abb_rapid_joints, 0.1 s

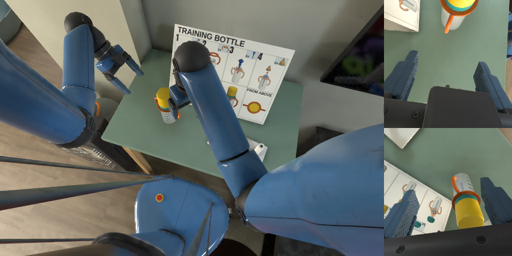R joints -45 -5 118 1 -107 -5, 319 33 216, 7 9 -99, -78 63 0, 85. L joints 28 -1 100 30 -115 -114, 380 266 170, -5 -54 -84, -100 8 0, 80. Torso joints 845. Base. Camera 11 -91 764, 40 15 -90, 33 -94 0
T_ROB_R: MoveAbsJ [-45.3,-4.9,118.1,1.0,-106.5,-5.5], vmax, fine, tool0;
T_ROB_R: g_MoveTo 85.4;
T_ROB_L: MoveAbsJ [28.2,-1.4,100.1,29.9,-114.7,-114.2], vmax, fine, tool0;
T_ROB_L: g_MoveTo 80.0;
Set_torso [845.0];
Set_base [0.0,0.0,0.0];

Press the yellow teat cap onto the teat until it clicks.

T_ROB_R: MoveAbsJ [-44.5,-6.3,119.7,1.0,-106.8,-6.2], vmax, fine, tool0;
T_ROB_L: MoveAbsJ [28.2,-1.3,100.1,29.9,-114.7,-114.2], vmax, fine, tool0;
